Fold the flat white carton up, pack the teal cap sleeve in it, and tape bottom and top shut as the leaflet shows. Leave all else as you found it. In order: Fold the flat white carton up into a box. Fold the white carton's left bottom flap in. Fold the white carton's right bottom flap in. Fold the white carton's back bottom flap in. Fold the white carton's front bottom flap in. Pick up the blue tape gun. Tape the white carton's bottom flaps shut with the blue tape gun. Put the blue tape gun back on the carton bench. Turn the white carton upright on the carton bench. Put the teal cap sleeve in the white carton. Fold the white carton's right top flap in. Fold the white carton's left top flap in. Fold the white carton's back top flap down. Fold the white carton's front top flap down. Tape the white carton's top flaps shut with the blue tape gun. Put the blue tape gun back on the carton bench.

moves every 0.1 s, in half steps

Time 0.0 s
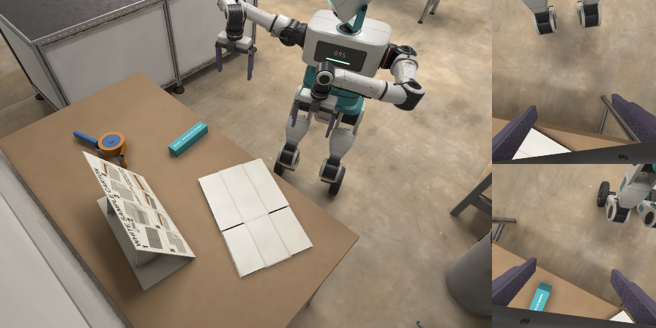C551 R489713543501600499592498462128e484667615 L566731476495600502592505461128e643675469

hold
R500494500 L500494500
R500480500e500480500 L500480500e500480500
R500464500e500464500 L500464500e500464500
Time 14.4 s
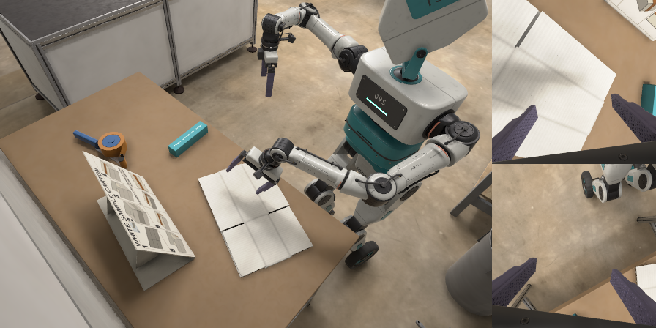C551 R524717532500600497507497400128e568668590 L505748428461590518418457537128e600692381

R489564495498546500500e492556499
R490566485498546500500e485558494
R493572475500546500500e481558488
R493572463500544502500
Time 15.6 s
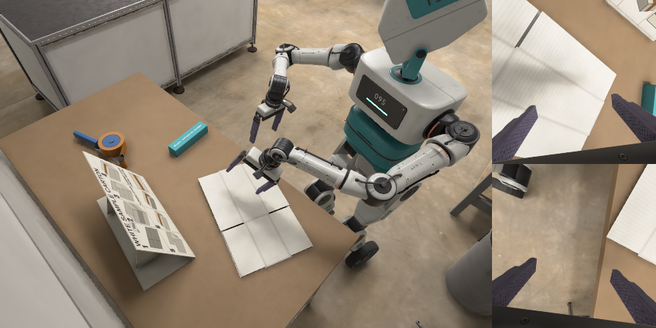C551 R526755494482598495427483433128e549702568 L505748428461590518418457537128e600692381

R512512405490522519500e462512437
R514506407487520521500e462502433
R515500413485516520500e466494435
R516496419483514520500e471492440
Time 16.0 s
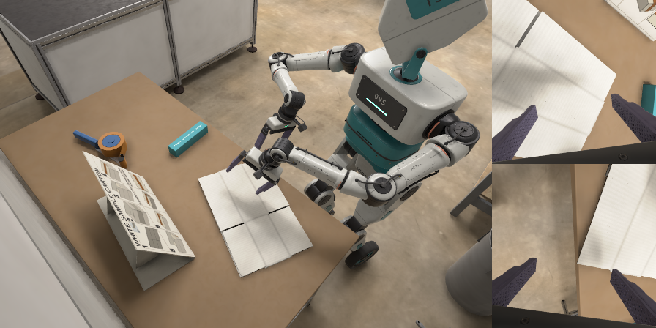C551 R529756476468594490423468445128e541703552 L505749428461590518418457537128e600692381

R516494425484512518500e473486442
R516490434484510516500e477482445
R515490443484508516500e482484451
R514490451486504514500e483478456
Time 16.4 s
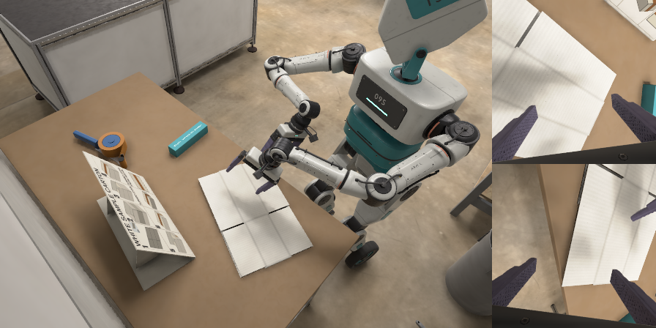C551 R533755459453586481425450457128e536700540 L505748428461590518418457537128e600692381

R513490457486504512500e487480462
R512490465489502511500e490484468
R511494473491502507500e491486477
R506496481493502505500e492486483
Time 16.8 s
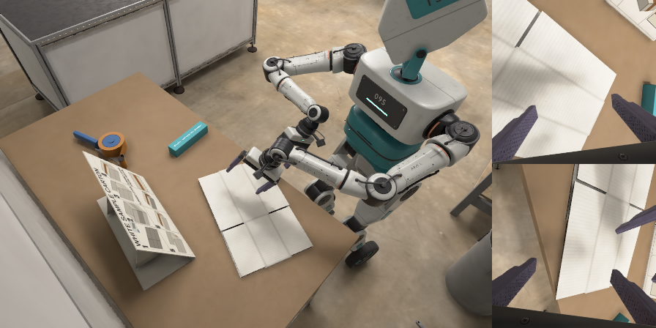C551 R535753452447581476428441463128e533696532 L505749428461590518418457537128e600692381

R503496488496500503500
hold
hold
R500500500
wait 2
R500500498498500500460 L500500498500498500460
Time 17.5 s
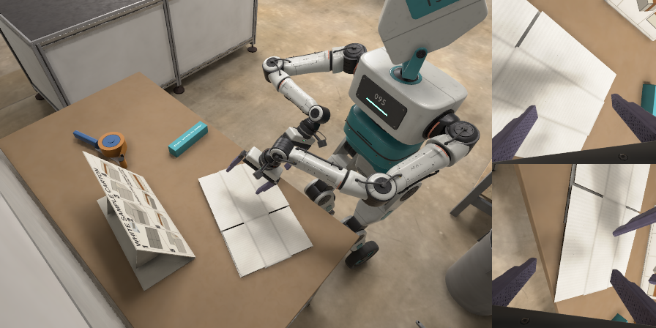C551 R536753451446580475428440464128e533695530 L505748428461590518418457537128e600692381

R500500498498500500460 L500500498500498500460
R500498500500500500460 L500500500498500500460
R500498500500500500460 L500500500498500500460
R500500500500500500460 L498500500500500500460
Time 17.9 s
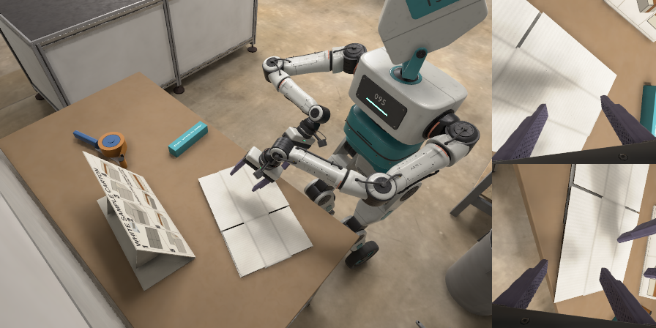C551 R536753451446580474428440464090e533695530 L505748428461591517417458537091e600692381

R500500500500500500460 L500500500502500500460
R500500500500500500460 L500500502500500500460
R500500500500500500471 L500500500500500500460
L500500500500500500460
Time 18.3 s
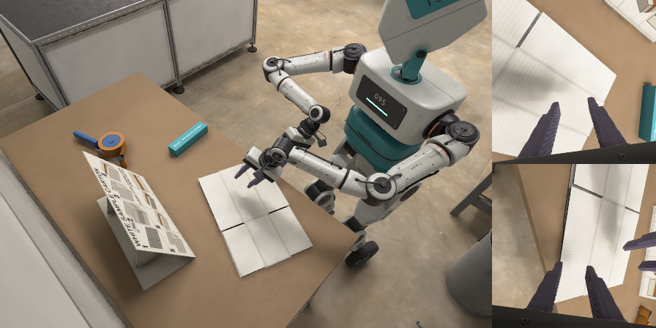C551 R536753451446580474428440464040e533695530 L505748428461590517417457537048e600692382

L500500500500500500460
L500500500500500500460
L500500500500500500460
L500500500500500500469
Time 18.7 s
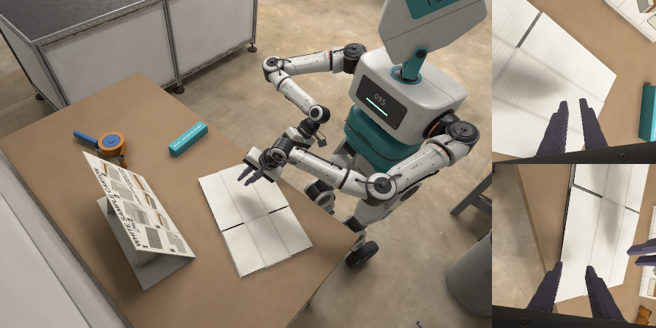C551 R536753451446580474428440464040e533695530 L505748428461590517417457537009e600692381

hold
hold
hold
R498504500 L500506502
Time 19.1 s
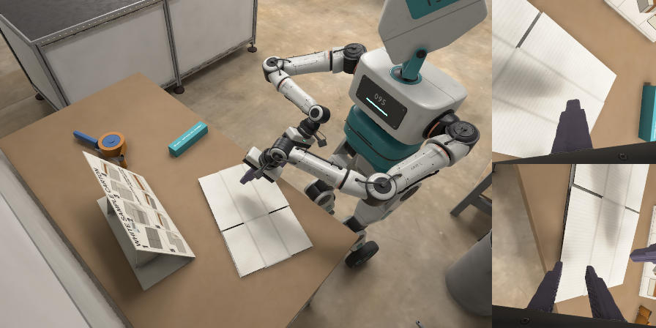C551 R536753451446580474428440464040e533695530 L505748428461590517417457537000e600692382

R496526499502502498500 L494536513500502500500
R492548497503502494500 L489566525
R493554493503502494500 L485574526500502500500
R493548495503502494500 L485566522500502500500
